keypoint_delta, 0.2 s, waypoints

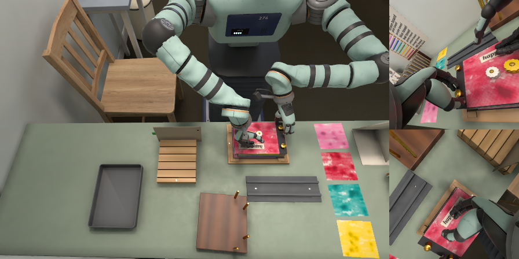R 171 791 341, 80 57 -19, -55 82 13, 35, tips 12 15 104, 20 63 105, 5 63 105. L 271 808 407, 0 100 0, -46 0 89, 25, tips 14 -20 104, 21 -58 105, 6 -58 106. Base. Camera 883, -5 89 45, 100 5 0

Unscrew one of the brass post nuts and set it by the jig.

R499504500504494499498504501t500500500i500500500m500512501 L500501500501499505497499494t499500500i499499500m500499500 B500500500
